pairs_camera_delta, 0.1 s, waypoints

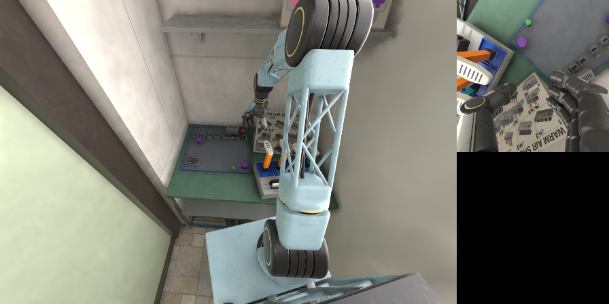R 158 -151 983, -2 63 77, -61 -62 49, 62, tips 0 -44 176, 30 42 178, 0 41 178, -30 42 178. Base. Camera 952, 0 -64 -77

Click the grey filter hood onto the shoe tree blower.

position x=-50 y=-45 z=+102 rotation rx=+0.9 ry=+13.9 rz=+16.0 grip=-1 thumb thumb_x=+0 thumb_y=+1 thumb_z=+0 middle middle_x=+0 middle_y=+0 middle_z=+0 ring ring_x=+0 ring_y=+0 ring_z=+0 | base forward=+0 left=+0 turn_left=+0.0
